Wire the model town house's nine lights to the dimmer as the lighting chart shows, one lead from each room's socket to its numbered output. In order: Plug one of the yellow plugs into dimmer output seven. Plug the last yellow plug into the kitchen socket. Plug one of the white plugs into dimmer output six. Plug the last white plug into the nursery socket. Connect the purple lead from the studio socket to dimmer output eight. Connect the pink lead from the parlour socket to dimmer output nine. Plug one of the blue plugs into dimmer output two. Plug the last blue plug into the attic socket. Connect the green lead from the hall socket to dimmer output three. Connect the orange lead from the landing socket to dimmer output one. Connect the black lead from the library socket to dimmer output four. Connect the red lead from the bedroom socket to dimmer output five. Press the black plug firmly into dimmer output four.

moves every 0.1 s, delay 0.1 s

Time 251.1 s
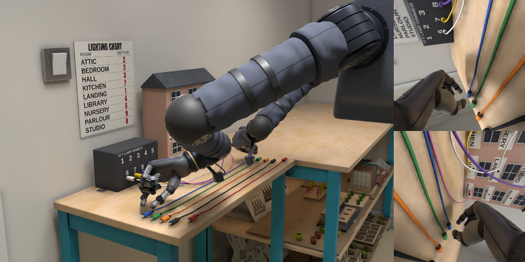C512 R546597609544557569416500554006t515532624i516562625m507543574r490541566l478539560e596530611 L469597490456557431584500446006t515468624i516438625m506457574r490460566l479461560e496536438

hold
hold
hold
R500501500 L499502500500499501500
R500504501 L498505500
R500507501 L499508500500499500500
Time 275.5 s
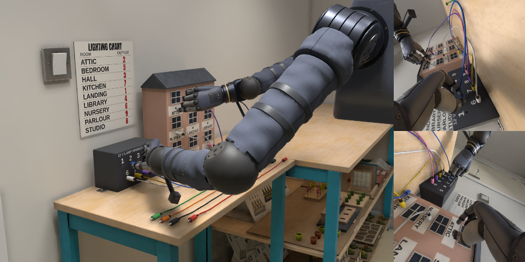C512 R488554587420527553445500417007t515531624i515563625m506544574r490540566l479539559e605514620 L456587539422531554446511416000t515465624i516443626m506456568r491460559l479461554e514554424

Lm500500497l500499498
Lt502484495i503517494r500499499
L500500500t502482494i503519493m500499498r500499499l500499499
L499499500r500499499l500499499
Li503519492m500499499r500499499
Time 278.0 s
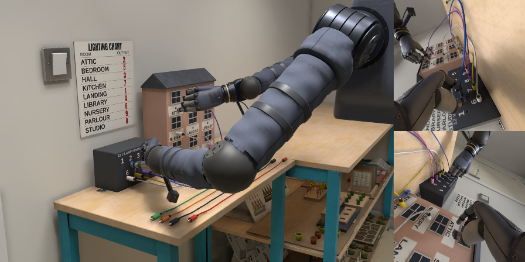C512 R488554587420527553445500417007t515531624i515563625m506544574r490540566l479539559e605514620 L455586540422531554446511416000t515464624i518443626m506455563r490457556l478458551e513554425

Lt503486496i501515494
Lt504486496i502514495
L500500500t504489497i502512496
R500500499 Lt502493498i501507498
R503499496499499498500 L501500499t501498499i501503499
R508499491499499495500 L502500498t500501500i500500499
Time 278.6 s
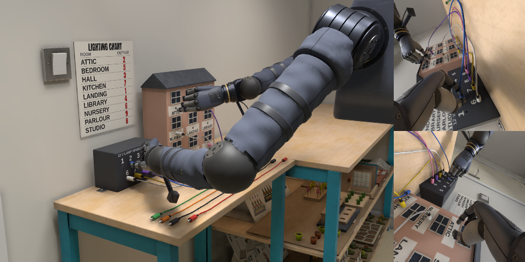C512 R488554586420527553445500417007t515531624i515563625m506544574r490540566l479539559e605514620 L455586540422531554446511416001t515465624i516443626m506455563r490457556l478458551e513554425

R513500485499499492500 L503500498t500502500i500499500
R516502481499498490500 L504499497t500503500i499498500
R515503482499498489500 L505497496499500499500t500503500i499497500
R512504485499498488500e489469496 L505495496499500498500t500501500e495492495
R508508491500499488500 L505493496499501498500i500498500m500500502r500501502l500501501
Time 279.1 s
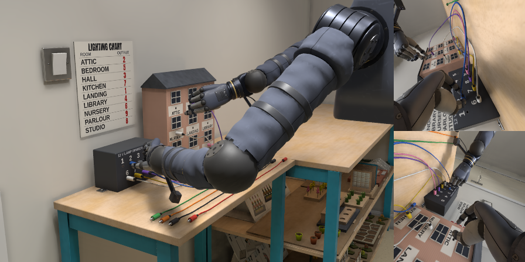C512 R495556578423540550448506415007t515531624i515563625m506544574r490540566l479539559e603504621 L457586539422532554446511416006t514468624i515440626m506455563r490457556l478458551e513553423

R504512495501499489500 L506493495498501497500m500499504r500503503l501503503
R503516498501499489500 L506492495497500496500m500500505r500502506l501502505
R504519498502499489500 L506492496497500496500m500502508r500501504l500501503
R504521498503499489500 L505493495497501496500m500503505r500500503l500500502
R504522498504499489500 L504495495498501496500m500501504r500500502l500500502
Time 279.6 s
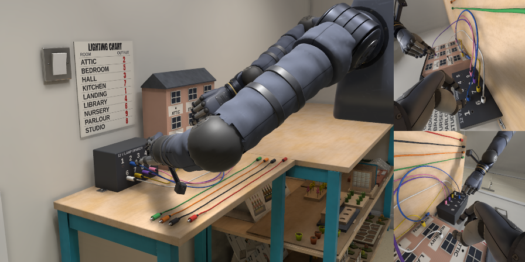C512 R498564575432555549452519414007t515531624i515563625m506544574r490540566l479539559e595492617 L460582536424538553446510416007t515468624i516438626m507456569r490460561l479461555e506541418

R504523499504499490500 L504495495498500496500m500500502r500500502
R504523500504499491500 L503495494497500495500r500500502
R505521501503499492500e485493488 L502493493498500494500m500500502r500500502l500500502
R505519502502499494500 L502494492498500494500r500500502
R501518507502499495500 L503494492498500495500r500500502
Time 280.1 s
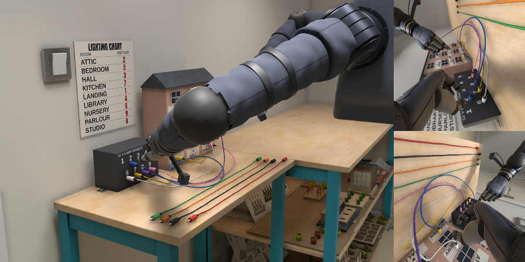C512 R501577575442562552459533415007t515531624i515563625m506544574r490540566l479539559e586487610 L462579533428547552447512416006t515468624i516438626m507457574r490460564l478461558e501529416

R499519512502498496500 L502493493498499495500l501500501
R497519515502498496500e496510499 L501495494498499495500
R496518515502499497500 L501496495498500496500
R497514513502499498500e499510500 L501498496499500497500
R498510509 L500499497
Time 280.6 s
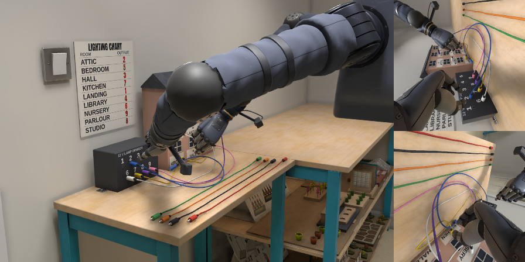C512 R500587582445565553464539415007t515531624i515563625m506544574r490540566l479539559e582491608 L464577529433555549449513415006t515468624i516438626m507457575r490460566l479461559e499519415

R499504505 L500499498500500499500
hold
hold
hold
R500502501
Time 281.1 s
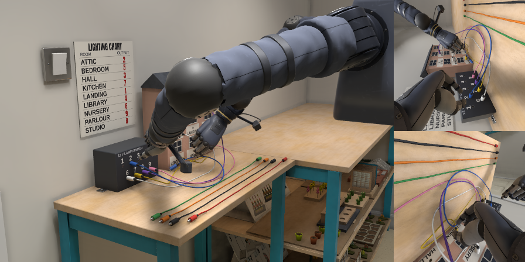C512 R500590584446565554465540416007t515531624i515563625m506544574r490540566l479539559e583493608 L464577528434557549449514415006t515468624i516438626m507457575r490460566l479461559e499519414

R501505501
R502506502
R502506502
R502506502
R501505501
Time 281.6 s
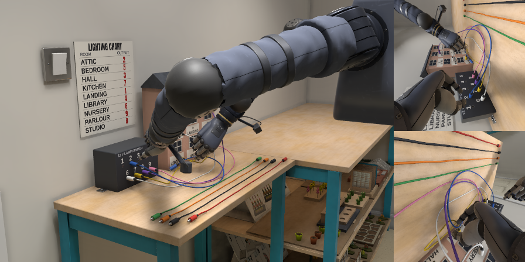C512 R501592585446565553465540415007t515531624i515563625m506544574r490540566l479539559e583495609 L464577528434557549449514415006t515468624i516438626m507457575r490460566l479461559e499519414

R501503500
R501502500
hold
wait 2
Rt500505500i500496500
R500500500
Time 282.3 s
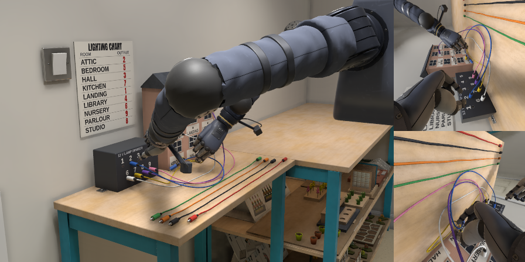C512 R501594585445565554465540416007t515531624i515563625m506544574r490540566l479539559e584497609 L464577528434557549449514415006t515468624i516438626m507457575r490460566l479461559e499519414

Rt500505500i500496500
Rt500505500i501496500
Rt500504500i501496500
Rt500505500i501495500
Rt500505500i500495500
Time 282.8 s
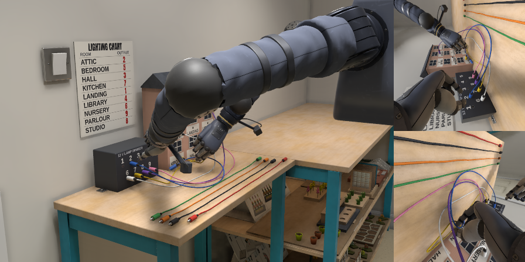C512 R501594585446565554465540416000t515538625i516556625m506544574r490540566l479539559e583497609 L464577528434557549449514415006t515468624i516438626m507457575r490460566l479461559e499519414

Rt500506500i500495500
Rt500507500i501494499
Rt500508499i501493498
Rt500506498
Rt501512496i502487496m500500498r500500498l500501498
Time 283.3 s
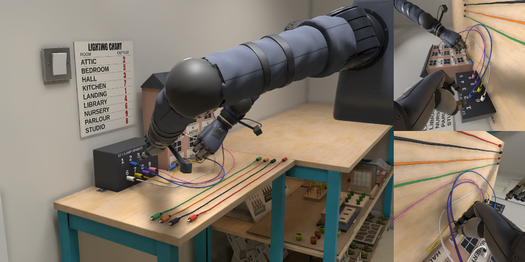C512 R501594585446565554465540416000t515541626i516555627m506544574r490540566l479539559e583497609 L464577528434557549449514415006t515468624i516438626m507457575r490460566l479461559e499519414

Rt501513495i503485495m500500497r500500497l501500497
Rm500500497l501501497
Rm500500497r500500497l501501497
Rm500500497r500500497
Rm500500497r500500497l500500498
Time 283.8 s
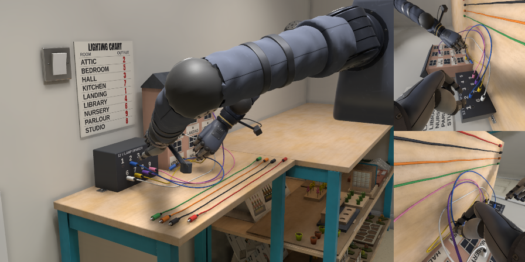C512 R501594585445565554465540416000t516541626i518552626m506544571r490540562l479540556e583497609 L464577528434557549449514415006t515468624i516438626m507457575r490460566l479461559e499519414

Rm500500497r500500497l500500498
Rm500500497l500500498
R500499499m500500497r500501497l500501498
R499497498m500500497l500501498
R499494497499500500500m500500497
R499492495499501500500m500501498r499501499l500501499
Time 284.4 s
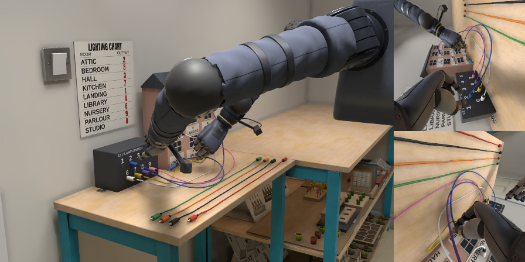C512 R501593585446565554465540416000t516541626i518552626m507544565r491541557l479541552e583496609 L464577528434557549449514415006t515468624i516438626m507457575r490460566l479461559e499519414

R499490494499501500500
R499489494498501500500m500501499r499502499
R500491494498501501500
R501494493498501501500
R502495492498502502500
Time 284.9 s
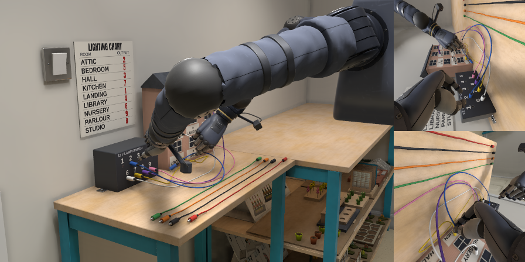C512 R500588582446566552463538415000t516541626i518552626m506545563r490542556l478542551e583493609 L464577528434557549449514415006t515468624i516438626m507457575r490460566l479461559e499519414

R501495491498502502500
R501495490497502502500
R500495489496502503500
R500495488496502504500
R500495488496502504500
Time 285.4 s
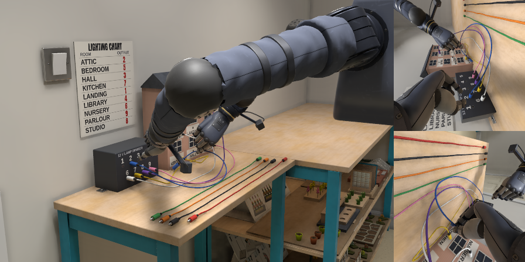C512 R501586576445567551459531415000t516541626i518552626m506545562r490543556l478542551e586496611 L464577528434557549449514415006t515468624i516438626m507457575r490460566l479461559e499519414

R500496487495502504500
R499497487495502504500
R499497488496503504500
R500498489496502503500
R501499490497502503500
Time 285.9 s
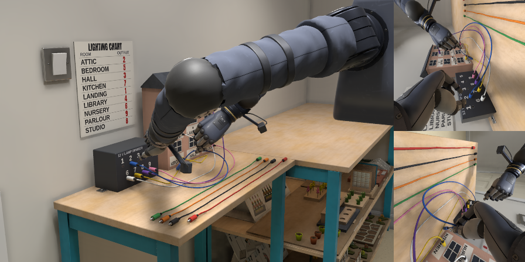C512 R500583569443567548453521414000t516541626i518552626m506545562r490543556l478542551e589504613 L464577528434557549449514415006t515468624i516438626m507457575r490460566l479461559e499519414

R500498491497502503500
R500498493498501502500
R500499495499500501500
R500500497499500501500
hold
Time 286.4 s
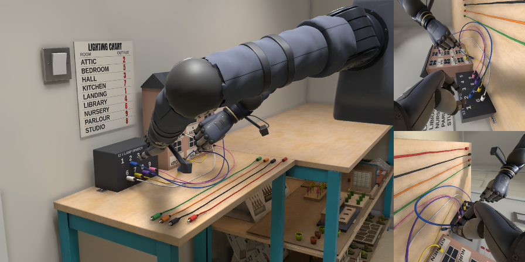C512 R500583565441567546450515415000t516541626i518552626m506545562r490543556l478542551e590509613 L464577528434557549449514415006t515468624i516438626m507457575r490460566l479461559e499519414

R500500500
hold
hold
hold
R502498499500501500500
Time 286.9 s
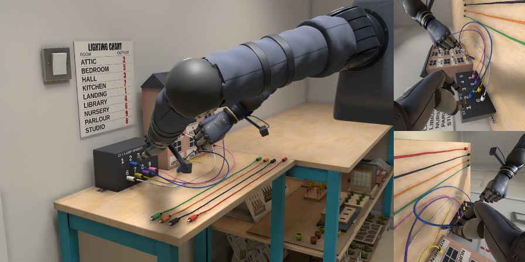C512 R500583564441566546450514415000t516541626i518552626m506545562r490543556l478542551e590509613 L464577528434557549449514415006t515468624i516438626m507457575r490460566l479461559e499519414

R503497498499501501500
R505495497
R507494496499501502500
R506495497499501502500
R505497497499501502500
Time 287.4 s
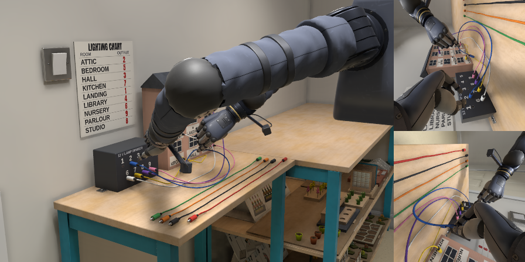C512 R502581563440566546448512415000t516541626i518552626m506545562r490543556l478542551e592510614 L464577528434557549449514415006t515468624i516438626m507457575r490460566l479461559e499519414

R504498497499501502500
R503501497499501502500
R504504496
R505506495499501501500
R506507495499501502500
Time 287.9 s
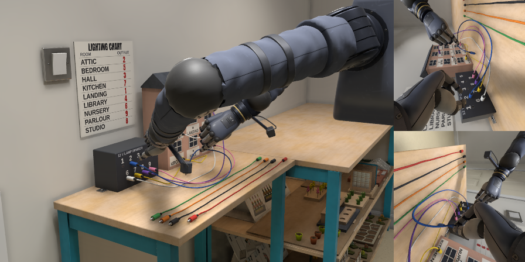C512 R504581561439565546447509416000t516541626i518552626m506545562r490543556l478542551e594514615 L464577528434557549449514415006t515468624i516438626m507457575r490460566l479461559e499519414

R506508495
R505508496499500502500
R504508497499500502500
R505509497499500502500
R505510496499500502500
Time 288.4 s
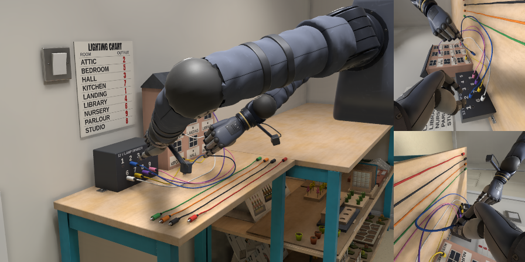C512 R507585559437564545446506416000t516541626i518552626m506545562r490543556l478542551e597521615 L464577528434557549449514415006t515468624i516438626m507457575r490460566l479461559e499519414

R504511497499500502500
R503511498499500502500
R504511498499500502500
R504511498500500502500
R504511498500500502500
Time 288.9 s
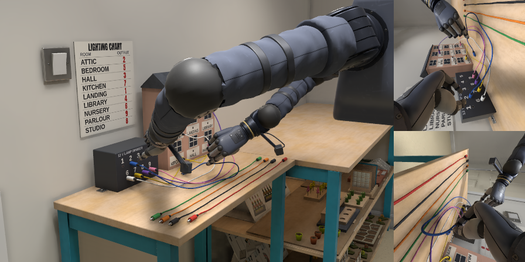C512 R509591557435562544445502416000t516541626i518552626m506545562r490543556l478542551e600529614 L464577528434557549449514415006t515468624i516438626m507457575r490460566l479461559e499519414

R503511498499500502500
R502510499
R501507499500500501500e502504497
R501503499
hold
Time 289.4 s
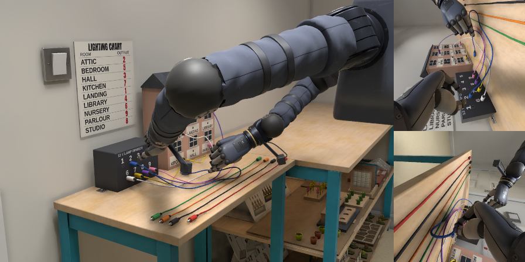C512 R510596556433561544445500416000t516541626i518552626m506545562r490543556l478542551e603535612 L464577528434557549449514415006t515468624i516438626m507457575r490460566l479461559e499519414

hold
hold
Rt500514496
R500500500500499500500t500509497i500493497m500499503r500499502l500499501
R499499500t499499499i498503499m500498507r500499503l501499503
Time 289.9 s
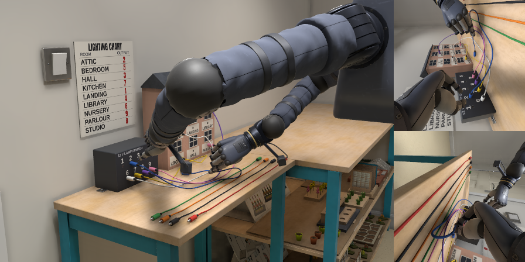C512 R511596556433560544445500416000t516541626i518552626m506545562r490543556l478542551e603535612 L464577528434557549449514415006t515468624i516438626m507457575r490460566l479461559e499519414

R498498501t499492499i497509500m500499507r500498508l501497506
R495496502500500501500t500490499i498509500m500499508r500499505l501498507
R492493503t501491499i499508500m500499504
R489493504501500501500t501496500i500503500m500500503r500500502
R487494505t500499500m500501502l500500501
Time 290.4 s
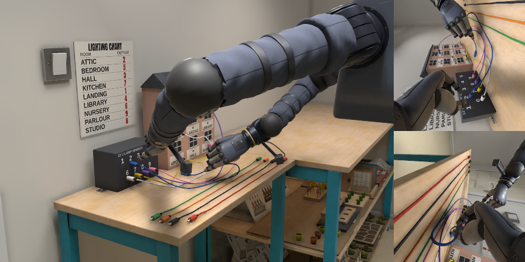C512 R508595557432560543446500416005t515532624i515561626m507543573r490541563l479539558e602534612 L464577528434557549449514415006t515468624i516438626m507457575r490460566l479461559e499519414

R487496506t500501500r500500502
R487498507i500499500r500500502
R486501507501500501500
R484504507
R483506507
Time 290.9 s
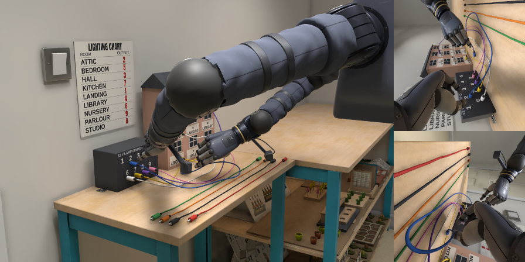C512 R501593561432558544446500416007t515532624i516562626m507544575r490540566l479539559e598532612 L464577528434557549449514415006t515468624i516438626m507457575r490460566l479461559e499519414

R483506507500500501500
R487505506e493501496
R491503504
hold
hold
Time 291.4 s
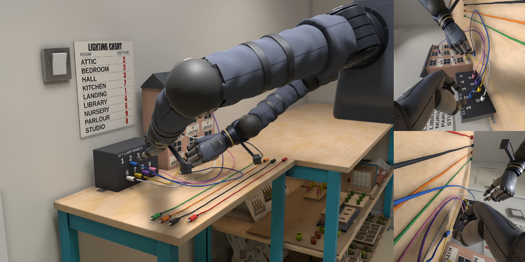C512 R493596564431558544446500416006t515532624i516562626m507544575r490540566l479539559e594533609 L464577528434557549449514415006t515468624i516438626m507457575r490460566l479461559e499519414

R500500500
hold
R500500501500499500500t500498500i500503500
R499502505500495500500
R498503511500490501500
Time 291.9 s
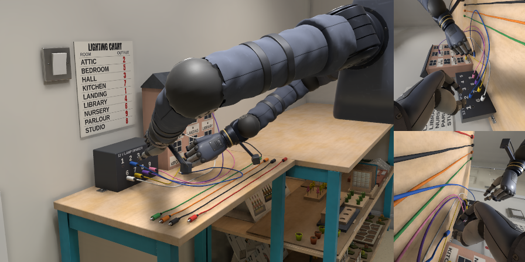C512 R492596564430558543447500415008t515531624i516563626m507544575r490540566l479539559e594532609 L464577528434557549449514415006t515468624i516438626m507457575r490460566l479461559e499519414

R498504513500488501500i499501500
R498505513500487500500
R498505510500487500500
R499505508500489500500
R500507505500493499500
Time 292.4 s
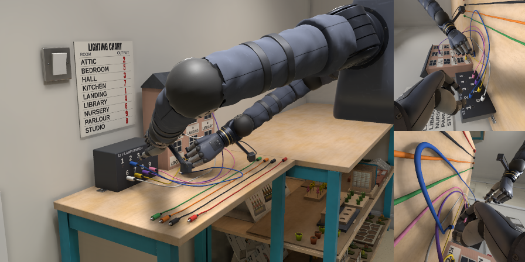C512 R491599570422557526468500405010t515530624i515564626m507544575r490540566l479539559e597532611 L464577528434557549449514415006t515468624i516438626m507457575r490460566l479461559e499519414

R500507504500496500500
R500506501
R500504501
R500503499
R500502500
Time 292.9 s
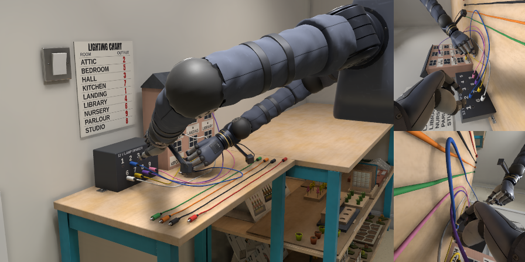C512 R491602571421557522473500404010t515530624i515564626m507544575r490540566l479539559e598534610 L464577528434557549449514415006t515468624i516438626m507457575r490460566l479461559e499519414

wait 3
R501500501t501504500i501495500
Ri501494500
R501500500t500504500i501493500
Rt500504500i501493499
Rt500502500i501496499
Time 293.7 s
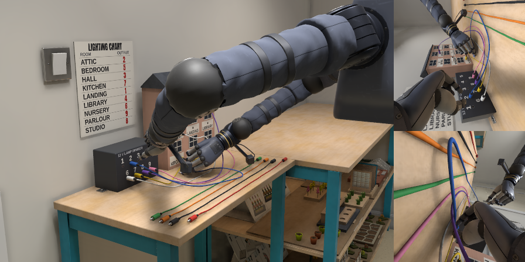C512 R491602571421557522473500404004t515533624i516560626m507544575r490540566l479539559e599535610 L464577528434557549449514415006t515468624i516438626m507457575r490460566l479461559e499519414

Rt501503499i501494498m500499499r500500499
Rt501507497i501492497m500500497r500500497l500500498
Rl501500497
Rt500505499i501494499m500500497r500500497
Rm500500497r500500497l501500497
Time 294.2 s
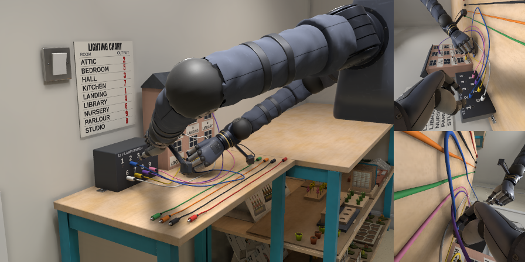C512 R491602571421557522473500404001t515535624i516558625m507544572r490540564l479539558e599535610 L464577528434557549449514415006t515468624i516438626m507457575r490460566l479461559e499519414

Rm500500497
Ri501494498m500500497r500501498l500501498
Rt501506498i501493497m500500497r500501498
Rt501507498m500500497r500501498l500501499
Rt501508498i502492498m500500497r500501498l500501499
Rr500501498l500501499
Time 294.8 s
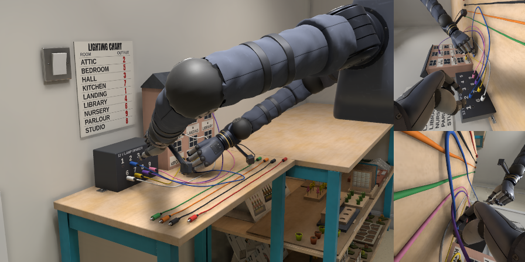C512 R491602571421557522473500404001t515535624i516558625m507544566r490541559l479540554e599535610 L464577528434557549449514415006t515468624i516438626m507457575r490460566l479461559e499519414

R500500500t501509497i502490497l500501499
R500497498500502499500t501511497i502488496m500501499r500501498l500501498
R499493496500504499500i502487495m500501498
R498487494500505500500t501510497i501489496
R500483493500507500500t500506498i500493497
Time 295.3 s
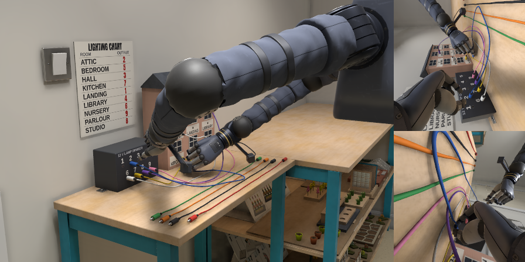C512 R491600570422557525469500405001t515535624i517557626m507545564r490543557l478542551e598533611 L464577528434557549449514415006t515468624i516438626m507457575r490460566l479461559e499519414

R501482493500507499500t500505498i500495498m500499501r500500501l500499501
R500482494500507499500m500499502
R500480496500507500500m500499503r500499502l500499502
R501479496500507500500
R501478496500507500500
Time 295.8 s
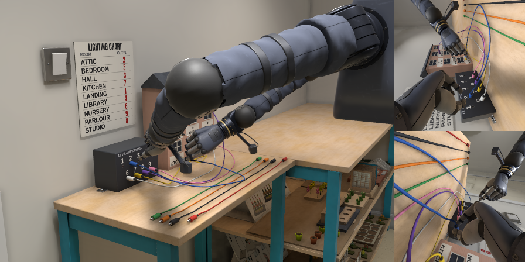C512 R491590568426558535457500410001t515535624i516557626m507544566r490542558l478541553e594524613 L463577528434557549449514415006t515468624i516438626m507457575r490460566l479461559e499519414

R501476496500507500500
R501475496500506500500
R501476496501505500500e494479501
R500477498501504500500
R499477501500503500500
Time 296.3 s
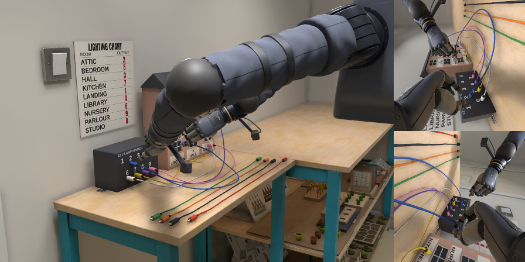C512 R492576566431558544447501415001t515535624i516557626m507544566r490542559l478540553e592514614 L464577528434557549449514415006t515468624i516438626m507457575r490460566l479461559e499519414

R499476506
R500475511500501500500
R501475514
R501476517500501500500
R500478518e509476505
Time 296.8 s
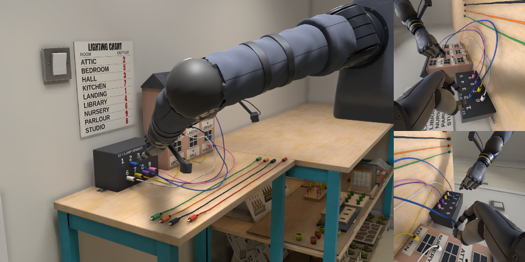C512 R492563571432557546445501417001t515535624i516557626m507544566r490542559l478540553e593503616 L464577528434557549449514415006t515468624i516438626m507457575r490460566l479461559e499519414

R499480519
R498484517
R499488515500501500500
R497492516
R495495516
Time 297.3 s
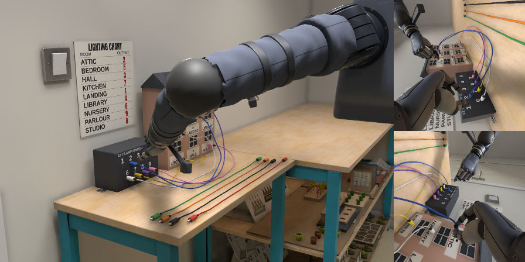C512 R491554581432557546444500417001t515535624i516557626m507544566r490542559l478540553e598492618 L464577528434557549449514415006t515468624i516438626m507457575r490460566l479461559e499519414

R494498514
R495499510
R497500505
hold
hold
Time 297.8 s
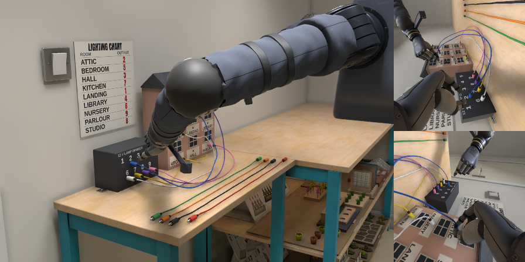C512 R489553586433557546444500417001t515535624i516557626m507544566r490542559l478540553e598490618 L464577528434557549449514415006t515468624i516438626m507457575r490460566l479461559e499519414

hold
R499499500499502499500
R498499501499505499500
R498499502500505499500
R499499501500504500500
R499499501
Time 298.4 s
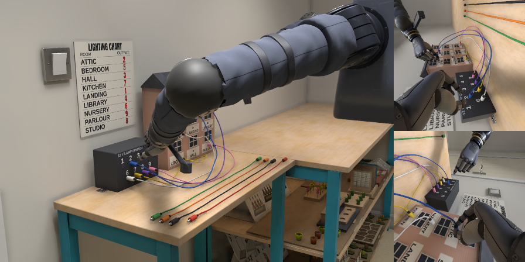C512 R488553587436559549439501420001t515535624i516557626m507544566r490542559l478540553e597490617 L464577528434557549449514415006t515468624i516438626m507457575r490460566l479461559e499519414

hold
hold
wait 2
Rt501507498i501493498
Ri501492498
R500501500m500500499r500500499l501500499
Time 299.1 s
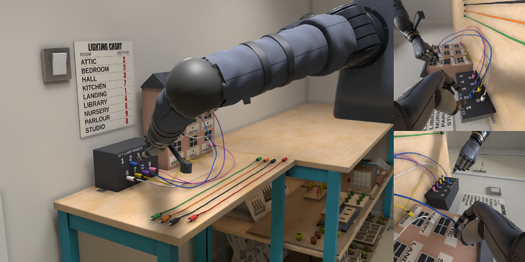C512 R488553587437558551438500422001t516535624i516557626m507544566r490542559l478540553e596490617 L464577528434557549449514415006t515468624i516438626m507457575r490460566l479461559e499519414

Rr500501499
R499500500t500508498l500501499
hold
R499500501
R499500502
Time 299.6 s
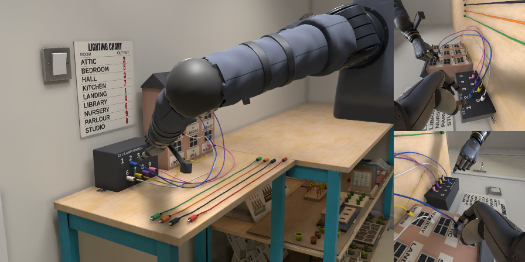C512 R488553587437558551438500422001t516535624i516557626m507544565r490542558l478541552e596491617 L464577528434557549449514415006t515468624i516438626m507457575r490460566l479461559e499519414

R498500502
R498500502
R498501503t501509498i502490497m500501499r500500499
R497500504t501510497i502489496m500501498l500500499
R496500504t501512496i502487495r499501498
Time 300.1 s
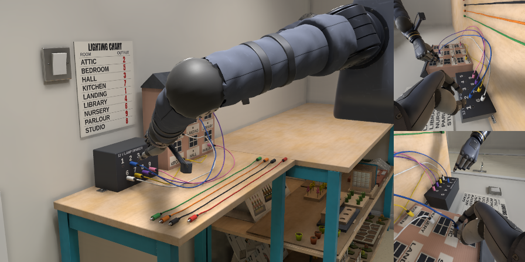C512 R487553587437559550438500422001t516535624i516557626m507545565r490542557l478541552e596491617 L464576528434557549449514415006t515468624i516438626m507457575r490460566l479461559e499519414

R496500504t500514496i502486495
R497500504t500515495i502485495m500500499
R497500504t501516494i503484494
hold
Rt500515495
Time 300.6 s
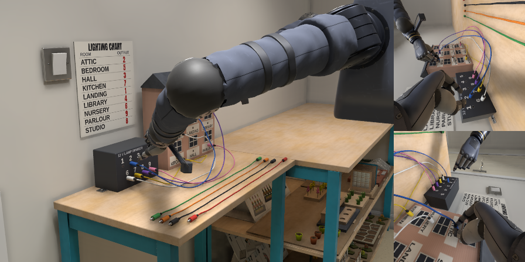C512 R487553588436559550438500421000t516536624i516557626m507545563r489543556l478541551e595490617 L464576528434557549449514415006t515468624i516438626m507457575r490460566l479461559e499519414

Rt500517494i502483493
Ri502482493
R497500504
hold
hold
